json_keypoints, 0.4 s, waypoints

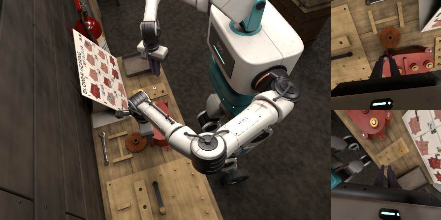R 358 -202 948, 0 0 -100, 75 -67 0, 12. L 469 102 917, 0 0 -100, -6 -100 0, 21. Base. Camera 459 559 1824, -8 -52 -85, -96 27 -7
{"right": {"points": [357.7, -202.3, 1068.0, 345.6, -191.2, 948.0, 369.4, -212.6, 947.9]}, "left": {"points": [468.4, 101.7, 1037.1, 467.2, 81.3, 917.1, 469.8, 122.2, 917.1]}, "base": [0.0, 0.0, 0.000]}

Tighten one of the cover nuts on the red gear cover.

{"right": {"points": [357.7, -202.4, 1067.9, 350.0, -195.2, 947.9, 364.9, -208.6, 947.8]}, "left": {"points": [468.4, 101.7, 1037.4, 484.3, 88.9, 917.4, 452.3, 114.7, 917.4]}}
